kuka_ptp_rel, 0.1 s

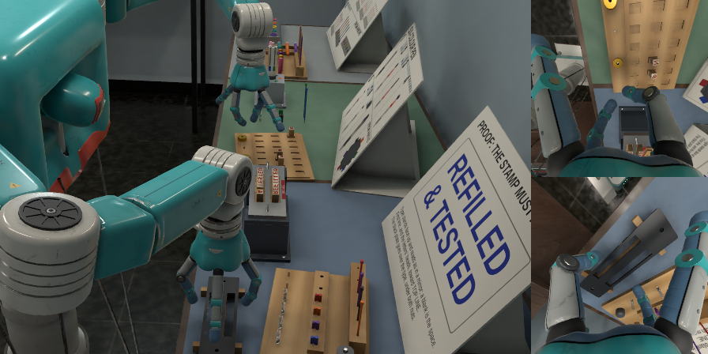R joints 68 60 -72 114 82 -82 63, 410 -232 50, 0 0 -100, 100 8 0, 65, tips 0 -39 123, 97 0 108, 0 39 123, -97 0 108. L joints 83 74 -81 120 -85 78 112, 395 275 121, 0 -2 -100, 65 76 -1, 15, tips 0 14 123, 96 0 109, 0 -14 123, -96 0 108. Torso joints 455. Base. Camera 516 -965 678, -5 87 -49, 100 9 5

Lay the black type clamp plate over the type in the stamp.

L: PTP_REL {A1 -1.20, A2 -0.08, A3 -0.65, A4 0.21, A5 -1.59, A6 -0.89, A7 0.74}
L: GRIP(15.5)
